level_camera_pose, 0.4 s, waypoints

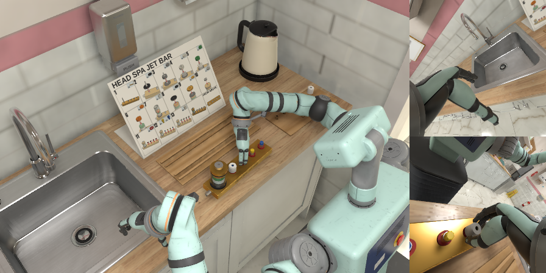R 120 1063 892, 0 100 0, -9 0 -100, 32, tips 12 17 105, 20 61 105, 5 62 105. L -148 846 470, -1 100 0, 93 1 -38, 81, tips 13 10 103, 18 -89 104, 3 -90 105. Base. Camera 1118, -1 73 68, 100 1 0
R530766473500600500491500400032t500500500i500500500m500500500 L463712367499600500593501462081t500500500i500500500m500500500 B500500500

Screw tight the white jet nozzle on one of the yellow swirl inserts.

R530766473501600500501500400019t500504499i500493500m500492500
